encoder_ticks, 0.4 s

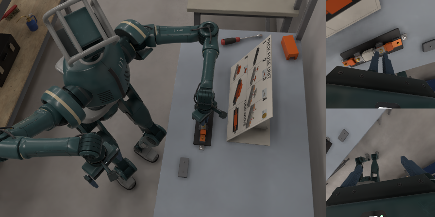R joints -17 129 39 106 -50 93 -144, 373 -297 334, 0 0 -100, 0 -100 0, 110. L joints 91 41 -97 102 -90 84 -125, 459 165 85, 0 0 -100, -12 -99 0, 12. Torso joints 405. Base. Camera 829 -428 1392, -37 35 -86, 78 62 -8
1855,3512,2489,3258,1480,3111,415,110,3086,2514,949,3211,1019,3005,621,12,405,0,0,2048

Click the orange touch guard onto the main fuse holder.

1856,3514,2490,3253,1482,3115,414,110,3115,2513,944,3211,1044,3014,620,12,402,0,0,2048
